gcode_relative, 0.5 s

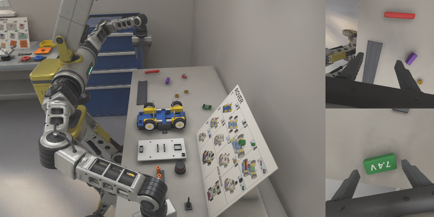R 392 -629 44, 0 1 -100, 92 40 1, 88. L 332 370 171, 0 -2 -100, 100 -1 0, 66. Base. Camera 419 -968 753, 1 81 -59, 100 -4 -3

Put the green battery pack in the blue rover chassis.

T1 G91 G1 X0.8 Y1.3 Z-19.3 A-0.4 B0.3 C0.5 S87.7
